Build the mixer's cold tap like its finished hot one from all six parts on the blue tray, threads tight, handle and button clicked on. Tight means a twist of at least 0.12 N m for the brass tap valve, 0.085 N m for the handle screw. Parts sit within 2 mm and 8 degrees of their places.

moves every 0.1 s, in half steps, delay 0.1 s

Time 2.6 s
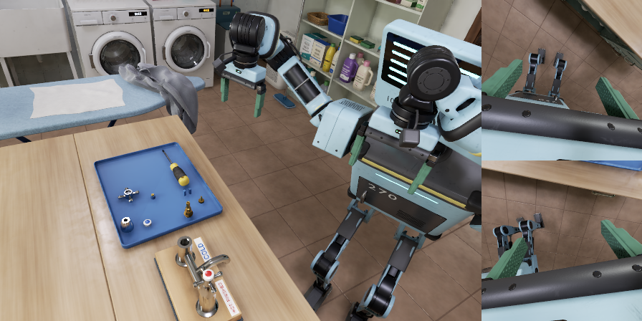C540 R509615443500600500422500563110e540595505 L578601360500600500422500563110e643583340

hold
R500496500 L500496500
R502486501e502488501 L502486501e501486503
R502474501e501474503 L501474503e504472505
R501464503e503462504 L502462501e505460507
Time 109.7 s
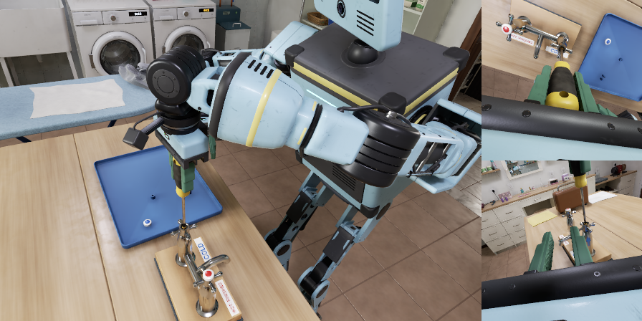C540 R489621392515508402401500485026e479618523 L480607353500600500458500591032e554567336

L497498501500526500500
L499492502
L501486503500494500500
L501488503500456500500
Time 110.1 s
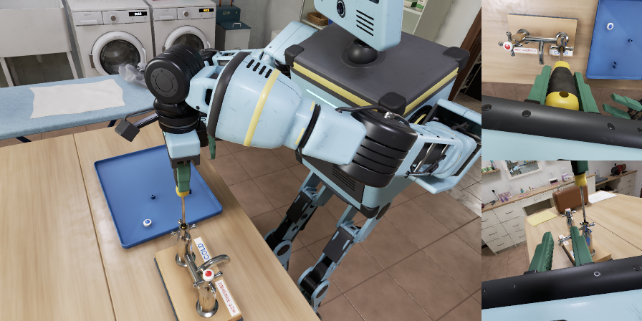C540 R488621391515508402401500485026e479617523 L480606353500600500466500594032e553567337

L500496500500414500500
L500500500500394500500
L501500498500390500500
L501500498500390500500
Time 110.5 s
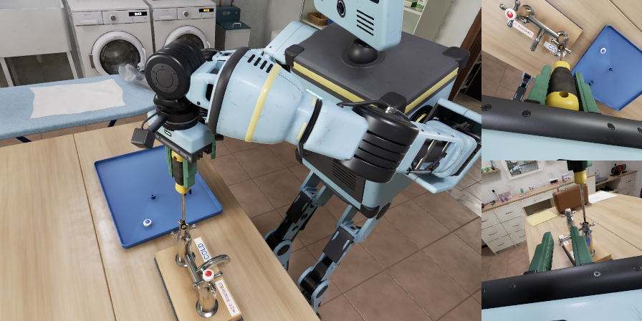C540 R488621391515508402401500485026e479617523 L480605353500600500413500550032e554566337

L501500498500390500500
L500500500500390500500e503486504
L500500500500392500500e503484504
L499498502499390502500e503486506
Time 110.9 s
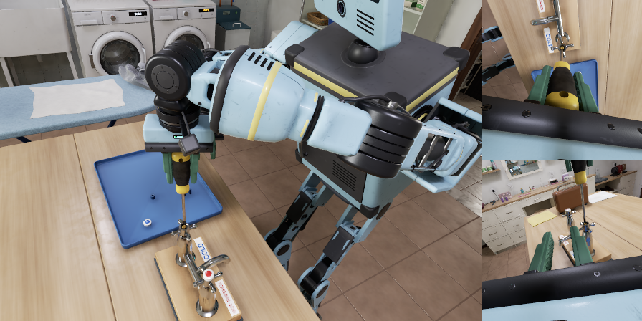C540 R488621391515508402401500485026e479617523 L480605353500600500404500471032e554563338

L499500502500390500500e502490505
L499500502500390500500
R500498500 L498498499500390500500
L498498499500390500500
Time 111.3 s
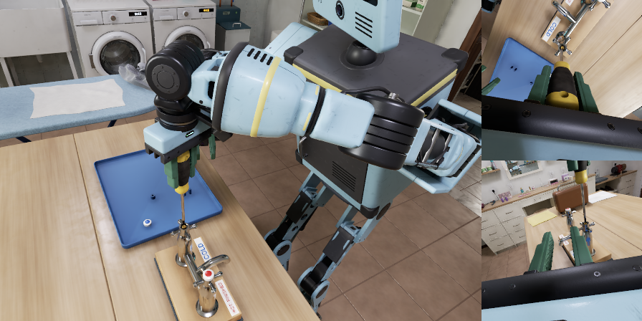C540 R488621391515508402401500485026e479617523 L480605353500600500455500410032e555561339

L500502500500392500500
L502500501498390499500
L502500501500390500500
L500500500500390500500e504484509
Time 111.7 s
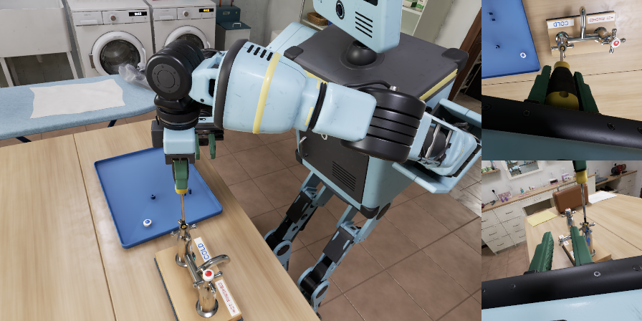C540 R488621391515508402401500485026e479617523 L480605353500600500535500406032e555559340

L501500498500392500500e503482511
L500498500500390500500
L502500501500390500500
L502498501500390500500
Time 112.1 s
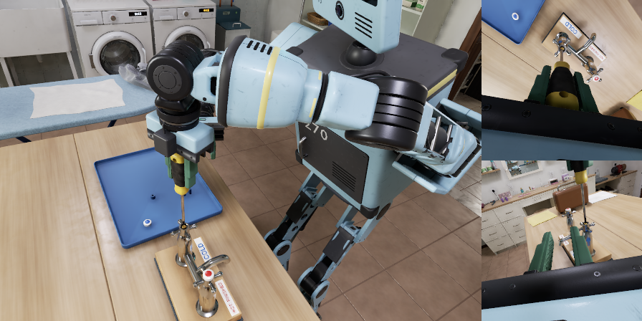C540 R488621391515508402401500485026e479618523 L480605353500600500592500461032e556556342

L502500501500392500500
L500500500500390500500
L498500499500396500500
L498500499501436498500
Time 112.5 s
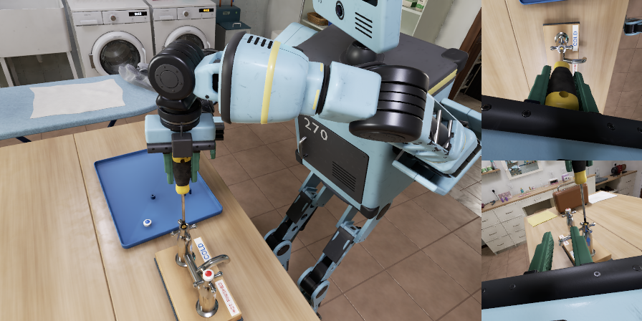C540 R488621391515508402401500485026e479618523 L480605353500600500593500538032e557553344

L500500500501476498500
hold
hold
hold
L500500500499504502500
